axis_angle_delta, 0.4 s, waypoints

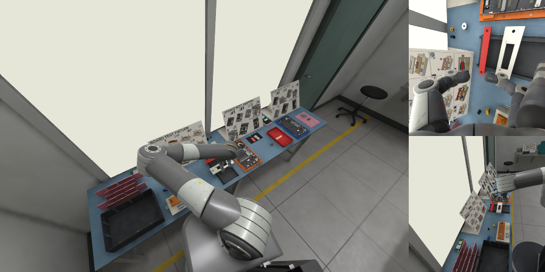R 558 -127 176, 53 -2 -85, -82 -27 -51, 26, tips 0 -26 158, 30 125 157, 0 23 160, -30 124 157. Base. Camera 8 135 1061, 63 -19 -76, -29 -96 0

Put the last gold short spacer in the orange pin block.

position: 0.3 -0.1 -0.2; gripper: 2.6; thumb: 0.0 -0.1 0.0; index: 0.0 0.0 0.0; middle: 0.0 0.0 0.0; ring: 0.0 0.0 0.0
base: 8.6 -0.5 -6.5
